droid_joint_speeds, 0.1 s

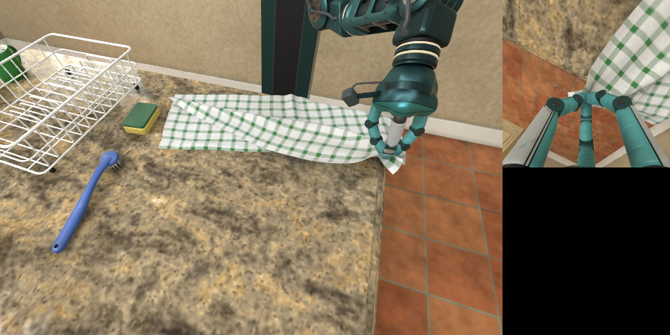R joints -40 50 68 -29 -77 -137, 593 363 116, 16 11 -98, -98 9 -15, 0, tips 0 -5 153, 7 4 150, -10 6 153. Torso joints 712. Camera 988 247 498, -57 -24 -79, -34 94 -4

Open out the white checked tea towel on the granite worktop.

[0.00, 0.08, -0.56, 0.16, 0.94, -0.09, 0.74, 0.000, 0.000, 0.000, 0.000, 0.000, 0.000, 0.000, 0.000, 0.000, 0.001]
